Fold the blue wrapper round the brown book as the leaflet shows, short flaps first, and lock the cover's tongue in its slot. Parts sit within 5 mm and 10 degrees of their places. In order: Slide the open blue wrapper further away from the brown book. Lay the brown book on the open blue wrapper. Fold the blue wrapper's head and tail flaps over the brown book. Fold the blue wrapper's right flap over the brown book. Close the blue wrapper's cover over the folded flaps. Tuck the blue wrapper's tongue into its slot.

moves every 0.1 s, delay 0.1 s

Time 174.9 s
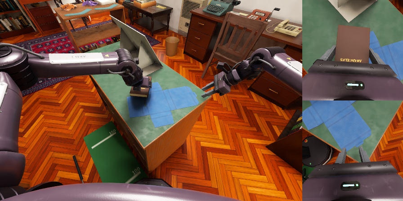C551 R571623361445582517529500596040e615557273 L488624375506582557600500490100e417543306

L535502467500483500500e565499512
L532505470500485500500e566493506
L526508475500487500500e559491500
L515513484500492500500e544496498
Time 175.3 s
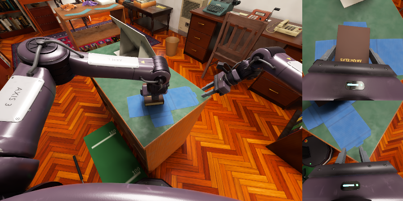C551 R570623361445582517529500596040e614557273 L504625361491582557599500516100e440542311

L505514493e526500498
L499509498e515502499
L498502499e510500499
hold
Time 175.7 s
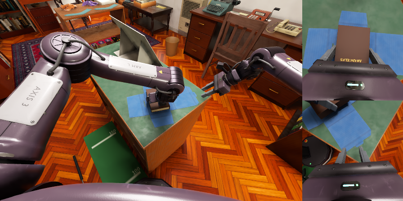C551 R570623361445582517529500596040e614556273 L508631357487582556597500523100e451539310

hold
hold
hold
L498500499
L498500500
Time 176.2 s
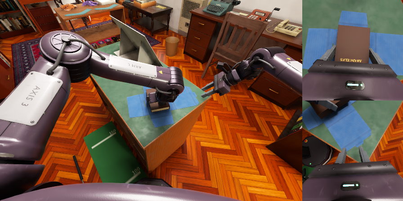C551 R570623361445582517529500596040e614557273 L508631357487582556597500523100e451539310

hold
hold
hold
L498505499
